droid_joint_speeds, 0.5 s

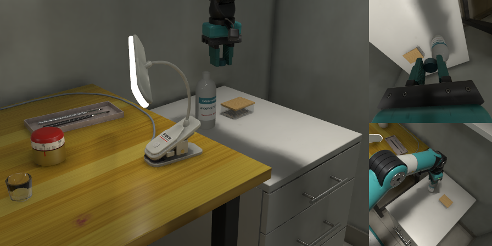R joints -1 55 71 0 54 -160, 808 -86 209, -1 0 -100, 32 95 0, 28. Torso joints 580. Camera -65 829 588, 68 -61 -41, -67 -75 0

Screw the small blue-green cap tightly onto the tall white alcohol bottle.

[-0.05, 0.22, -0.45, 0.01, 0.23, -0.23, 0.81, 0.000]
